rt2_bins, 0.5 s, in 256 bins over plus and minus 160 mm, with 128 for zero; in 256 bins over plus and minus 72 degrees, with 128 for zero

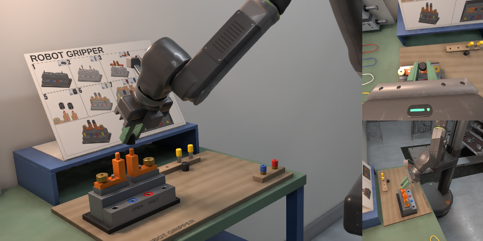R 591 297 1046, 63 -16 -76, -24 -97 0, 20. Base. Camera -28 998 1308, 55 -80 -25, -83 -55 -6

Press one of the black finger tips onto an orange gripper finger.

0 128 129 126 128 128 128 254 128 128 128
